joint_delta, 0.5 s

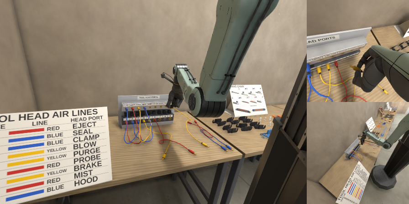R joints 58 9 99 -3 -91 43, 368 -408 167, 21 34 -92, -10 -92 -37, 1, tips 22 42 128, 25 69 130, 8 54 76, -13 51 68. Torso joints 831. Base. Camera 103 386 491, 41 -85 -32, -89 -45 6

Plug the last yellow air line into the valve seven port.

R469539321472562793500t501505498i500496498m500499501r500499501 B500500500
